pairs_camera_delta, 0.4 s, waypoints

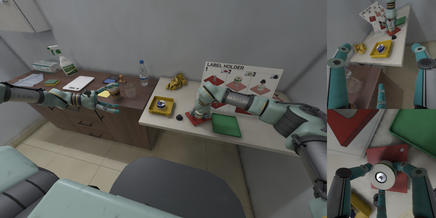R 223 20 684, 12 39 91, -24 90 -36, 54, tips 0 -32 146, 32 19 146, -30 19 146. L -250 -43 580, 91 0 42, 31 68 -67, 142, tips 0 82 147, 71 -41 147, -71 -41 147. Base. Camera 548, 0 -69 -72

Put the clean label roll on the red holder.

R: position x=+0 y=+2 z=+1 rotation rx=+0.1 ry=-0.1 rz=+0.0 grip=-15 thumb thumb_x=+0 thumb_y=+6 thumb_z=-1 index index_x=-18 index_y=-7 index_z=-5 middle middle_x=+16 middle_y=-4 middle_z=-5 | L: rotation rx=+0.1 ry=+0.0 rz=+0.0 | base forward=+0 left=+0 turn_left=+0.0
